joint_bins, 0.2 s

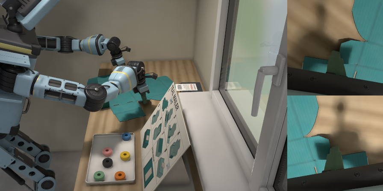R joints 92 21 -65 66 55 -87 39, 658 -181 37, 21 -2 -98, -1 -100 2, 0. L joints 90 22 -61 66 54 -87 36, 659 195 35, 21 2 -98, 0 -100 -2, 0. Torso joints 424. Base. Camera 152 -1449 876, 32 80 -51, 93 -38 -2

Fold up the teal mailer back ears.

130 127 129 127 128 126 128 1 129 127 129 128 128 126 129 0 128 128 128 128
